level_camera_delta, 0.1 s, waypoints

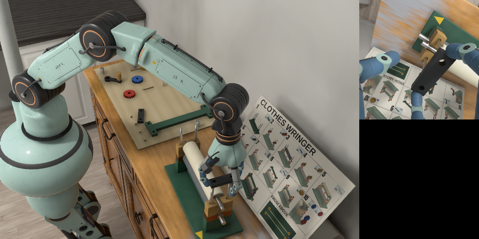R 129 816 657, 4 99 -12, -35 13 93, 74, tips 0 -37 145, 44 21 146, -45 21 146. Base. Camera 1061, 0 67 74, 100 -1 0

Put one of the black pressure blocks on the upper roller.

R497513498504500501485t500500500i488498499m513497499 B500500500
